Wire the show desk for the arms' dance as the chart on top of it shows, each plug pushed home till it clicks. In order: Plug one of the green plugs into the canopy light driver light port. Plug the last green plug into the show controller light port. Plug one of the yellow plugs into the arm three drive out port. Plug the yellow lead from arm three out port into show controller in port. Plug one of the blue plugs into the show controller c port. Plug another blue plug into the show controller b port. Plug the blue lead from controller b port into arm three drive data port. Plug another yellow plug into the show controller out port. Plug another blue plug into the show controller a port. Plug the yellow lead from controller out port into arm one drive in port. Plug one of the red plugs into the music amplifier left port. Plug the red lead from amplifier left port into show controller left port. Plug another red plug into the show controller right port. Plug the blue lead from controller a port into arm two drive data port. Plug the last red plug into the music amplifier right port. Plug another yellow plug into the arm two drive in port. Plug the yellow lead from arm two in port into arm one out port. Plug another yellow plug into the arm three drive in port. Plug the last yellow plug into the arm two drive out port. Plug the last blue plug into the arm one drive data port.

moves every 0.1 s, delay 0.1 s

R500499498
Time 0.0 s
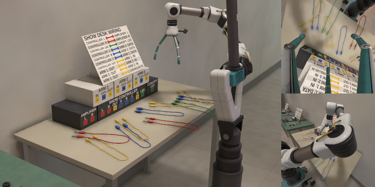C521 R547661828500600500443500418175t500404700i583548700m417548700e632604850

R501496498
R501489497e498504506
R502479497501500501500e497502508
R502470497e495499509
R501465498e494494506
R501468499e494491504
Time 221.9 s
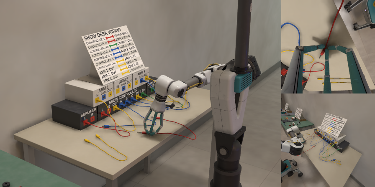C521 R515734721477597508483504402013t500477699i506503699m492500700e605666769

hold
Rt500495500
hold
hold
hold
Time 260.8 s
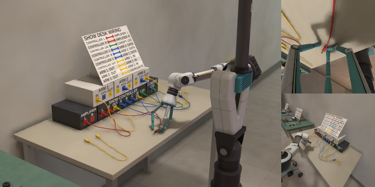C521 R527734731467585460587511452019t500464699i504502698m493504700e640655773

R499498497500498500500
R499502497500497500500i512506505
R499506497i508504504
R500507497i504501503
R500507497i501499503
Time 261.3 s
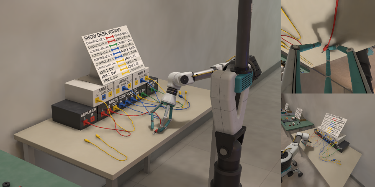C521 R527734731468585459588511454020t500464699i505503698m494503699e639655773

Ri502499503
hold
hold
hold
hold
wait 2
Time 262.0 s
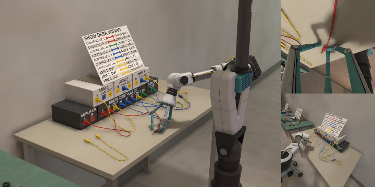C521 R527735731468585459588511454018t500464699i500500698m491504700e639656773

Rt500504501i502501502m506498500
hold
Rt500505500m507497499
Rt500506499
Rt500506499
R500504498t500505500
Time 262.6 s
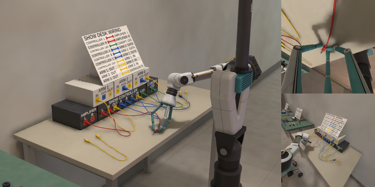C521 R527735731468585459588511454011t500473699i500499698m492503701e639656773

R500505498t500504500
R500506498t500504500
Rt500504499i496498499m512495496
Rt500515495i483490491m526487488
Rt500526490i471483482m538479478
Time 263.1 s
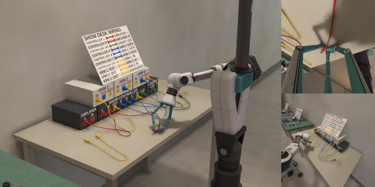C521 R527735730468585458588511454009t500478698i499499698m492503701e639656773

Rt500528489i468482479m541478475
R499504499m541479476
R499502499t500525491
R500499499
R500496499
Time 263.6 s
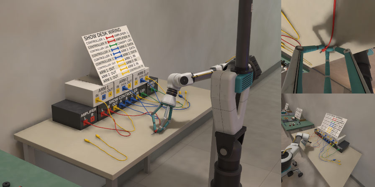C521 R527735730468585458588511454007t500481697i498499697m492501700e639656773

R500493499
R500490499t500522492i472483483m537482479
Rt500516495i479487488m531486485
hold
hold
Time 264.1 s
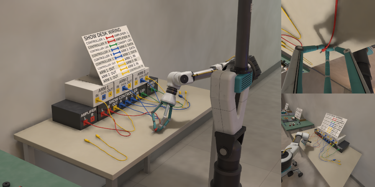C521 R527733730468585459588511454007t500480697i498499697m492501700e639655773

Ri478487488
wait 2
R500492498
R498485498500501500500
R490480495501504500500
R479480491502508500500
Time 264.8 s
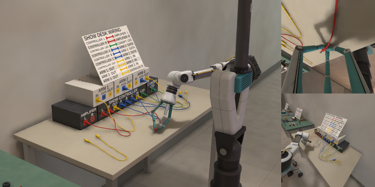C521 R527731730468585459588511454007t500480697i498499697m492501700e640655773

R468484487504513500500
R461488484505517501500e471509501
R459491482506520501500
R459492482507522502500
R461493483507523502500
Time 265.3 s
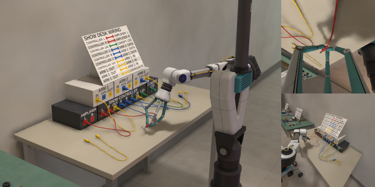C521 R514725727461587469579514440007t500480697i498499697m492501700e630657774

R463494484507523502500
R464494485507523502500
R465495486507523502500
R465496488507523502500
R465497491507523502500
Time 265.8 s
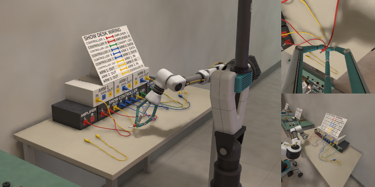C521 R497723722453588494553523418007t500480697i498499697m492501700e608667769

R465498494507522502500
R465498496507522502500
R465499499507523502500
R465499501507523502500
R465500504507523502500
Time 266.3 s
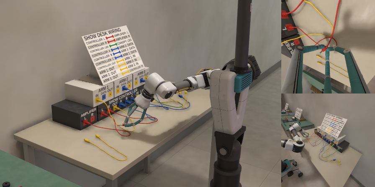C521 R482723722453586517524531408007t500480697i498499697m492501700e588674760

R465501506507522502500
R465502507507522502500
R465503509507523502500
R464505512507523502500
R464507515507523502500
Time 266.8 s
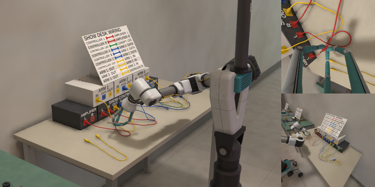C521 R468724726460583539494540409007t500480697i498499697m492501700e569676748

R464508519507522502500
R464508522507521502500t500520494i475485485m534484482
R466507522506518501500t500523493i471483483m538482479
R469506520505515501500t500525491i468481480m541480476
R476505516503510501500
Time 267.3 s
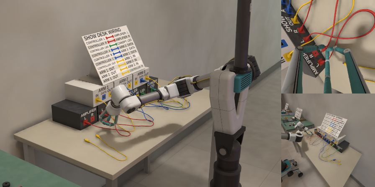C521 R454727736473578556467547419007t500480697i498499697m493501700e554674733

R482504512502506501500
R490502507
Rt500518494i476486486m532485483
Rt500516495i478487488m531486485
hold
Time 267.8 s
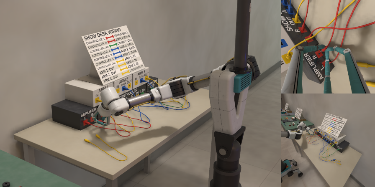C521 R448729740477577560460549422007t500480697i498499697m492501700e550673729

hold
Rm531486484
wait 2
R497499500500501500500
R494499501501503501500
R492499502
R493499502
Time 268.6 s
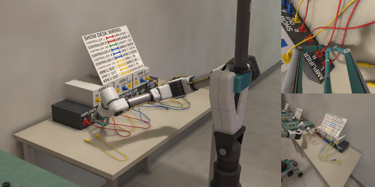C521 R447729741477577560460549423007t500480697i498499697m493501700e550673728

R495499502500501500500
R496499502
R496499501
R496499501
R497499501
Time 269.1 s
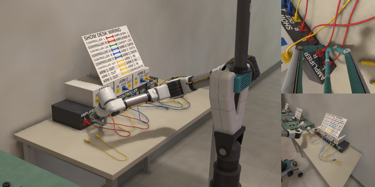C521 R445729742478576561458549424007t500480697i498499697m493501700e548672726

R497499501
hold
hold
hold
R500498499
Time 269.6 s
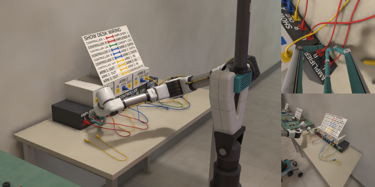C521 R444729743478576561458549424007t500480697i498499697m493501700e547672725

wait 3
R499499500
R497499501
R495499502
R494498503
R494498504
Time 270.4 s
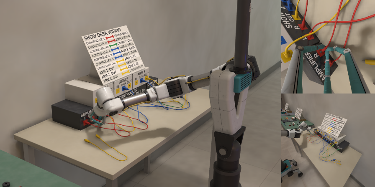C521 R443729743478576561458549424007t500480697i498499697m493501700e546671724

R493498505t500520493i474485485m534484481
R492499506t500523492i471483482m537482478
R492499505t500525491i468481480m541480476
R492498505
R491499507m540480476
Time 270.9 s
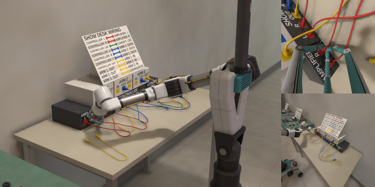C521 R441729745479576561458549424006t500480697i499499697m493501700e545670722

R490499508
R490499508
R491499506
R493499506
R493499506
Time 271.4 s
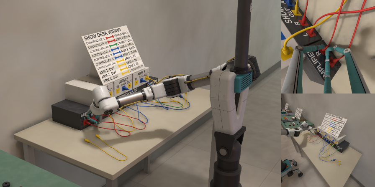C521 R438729747479577561458549424005t500480697i499499697m494500700e543669720

hold
hold
hold
R497499503
R499499502e502498506
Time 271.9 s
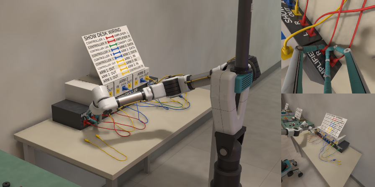C521 R438729747479577561457549424004t500481697i500499697m495500700e543668719

R501500500
R503500499
hold
hold
hold
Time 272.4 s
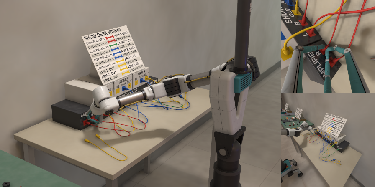C521 R439729746478576561458549424005t500481697i499499697m494500700e544669722

hold
Rt500488500i506504502m501503499
Rt500489500
R501499500t500488500
Rt500490501
Rt500495502
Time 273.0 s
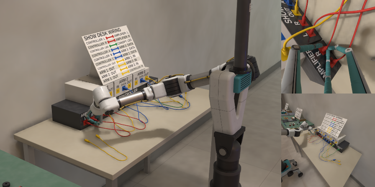C521 R439729747478576561458549424017t500468697i505503699m494503700e544669722

Rt500499502
hold
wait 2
R501492495
R503485490t500499500
R507478481499502502500
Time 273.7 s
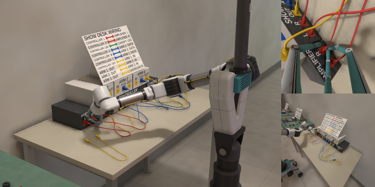C521 R439729747478576561458549424019t500465699i506503699m494503699e544669722

R512477472497505504500
R514481465494509507500
R514487461491513509500
R511494460490516510500
R508499460489517511500
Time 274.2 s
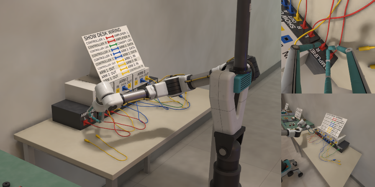C521 R443721734478579557447539425020t500464699i506503699m494503699e545671723

R505502461489517511500
R503504460489517511500
R503506460490516511500
R502507460491515510500
R502506465493511508500e498510483
